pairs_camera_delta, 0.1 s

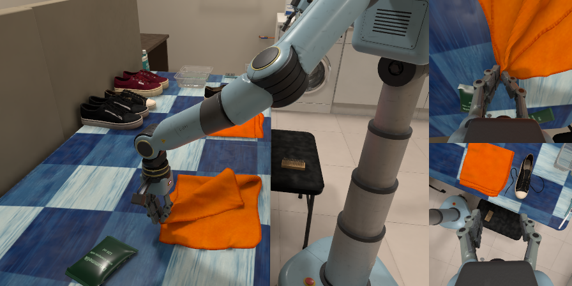R 326 -493 1455, -43 83 36, -27 -50 82, 75. L -142 196 865, 0 87 49, 94 16 -29, 2. Camera 1391, 1 -87 -49

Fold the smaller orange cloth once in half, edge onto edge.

R: position x=+0 y=+0 z=+0 | L: position x=-2 y=+20 z=+1 rotation rx=-0.1 ry=-0.1 rz=+0.2 grip=-2
